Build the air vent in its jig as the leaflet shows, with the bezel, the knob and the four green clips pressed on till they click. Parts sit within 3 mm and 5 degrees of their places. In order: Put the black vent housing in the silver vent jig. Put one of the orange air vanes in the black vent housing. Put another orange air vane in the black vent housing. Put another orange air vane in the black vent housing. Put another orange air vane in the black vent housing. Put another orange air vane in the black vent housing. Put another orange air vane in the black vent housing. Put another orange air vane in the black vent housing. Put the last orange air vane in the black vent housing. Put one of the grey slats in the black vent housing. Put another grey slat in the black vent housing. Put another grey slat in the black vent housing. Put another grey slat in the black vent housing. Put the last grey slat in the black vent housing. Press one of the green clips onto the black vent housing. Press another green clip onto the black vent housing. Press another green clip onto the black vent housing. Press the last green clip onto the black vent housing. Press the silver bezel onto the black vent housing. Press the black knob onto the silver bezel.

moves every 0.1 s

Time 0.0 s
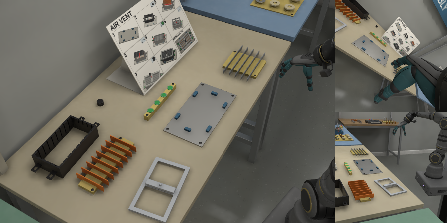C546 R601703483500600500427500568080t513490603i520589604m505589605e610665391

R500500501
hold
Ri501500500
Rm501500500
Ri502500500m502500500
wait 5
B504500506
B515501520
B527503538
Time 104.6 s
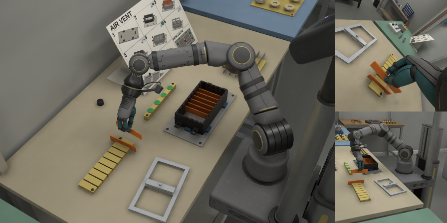C546 R468739468499600499450499413000t513532604i520546605m505544605e557691498

R564492530
R566494531499500500500
R566495531
R567495532498499500500
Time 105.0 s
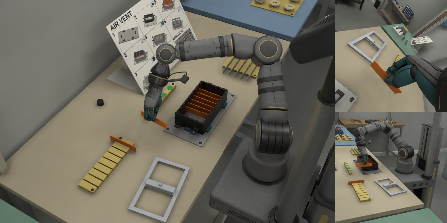C546 R491737479498600499450498414000t513532604i520546605m505544605e578688501

R566496532
R565496531
R563496530
R556500526499500500500
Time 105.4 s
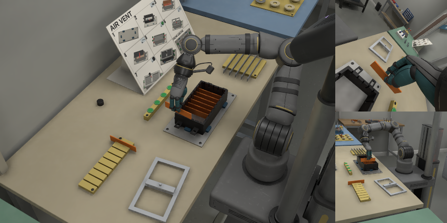C546 R512735488497600497450496413000t513532604i520546605m505544605e598690500

R545508521
R530514514t499503499m500499499
R517515508
R507513504
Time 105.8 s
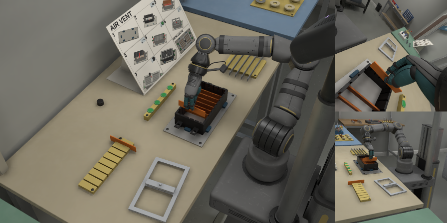C546 R522739493497600497450496413000t512532604i520546605m505545605e608693498

R502509502
hold
hold
hold
hold
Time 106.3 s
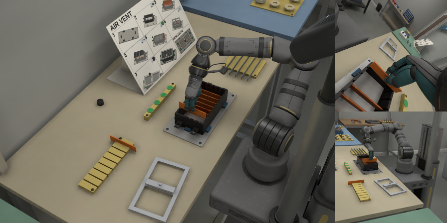C546 R522741493497600497450496413000t512532604i520546605m505545605e609693498

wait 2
R500501501499498499500
R500503501499496499500
R500503501499495499500
R500503500
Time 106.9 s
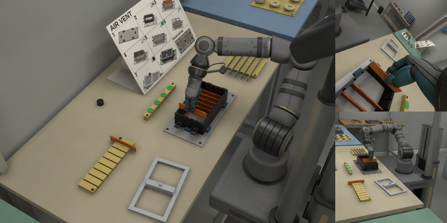C546 R522742493498600496453495412000t512532604i520546605m505545605e608694499

R500503500500497500500
R500504500
R500504500
R499504500
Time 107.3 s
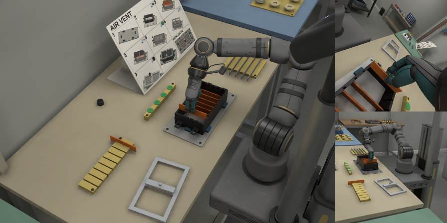C546 R522743493498600496455495411000t512532604i520546605m505545605e607695500

R499503500
R499503500
R500503500
hold
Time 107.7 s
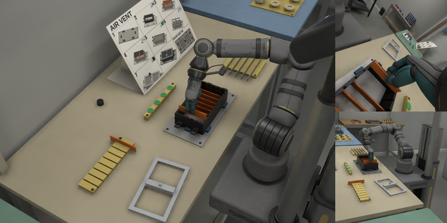C546 R522744493498600496455496411000t512532604i520546605m505545605e607695500

hold
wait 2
R499500501
R498500501500501500500
hold
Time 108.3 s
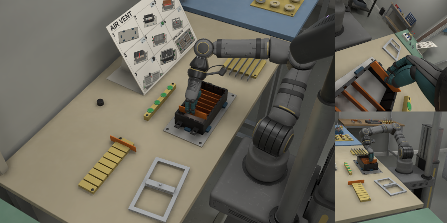C546 R522744493498600496455496411000t512532604i520546605m505545605e607695500

R498500500500502500500
R499500500501501501500
R500500500
R501500500501500502500t501502500m500497500
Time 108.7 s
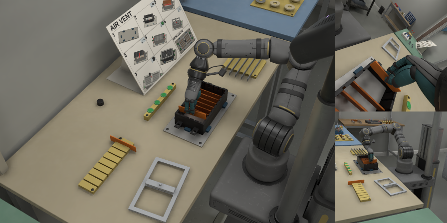C546 R522744493498600496454496411000t512533604i520545605m505545605e607695500

R501500500501500502500
R501500500501500502500t501503499m500497499
hold
hold
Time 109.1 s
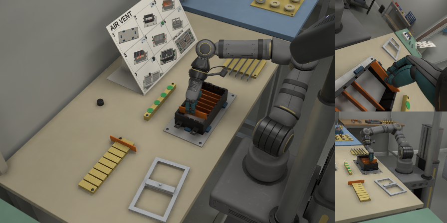C546 R522744493496600498454496411000t513532604i520545605m506544606e609695499

hold
R498500500
R497500501500501500500
R497500501
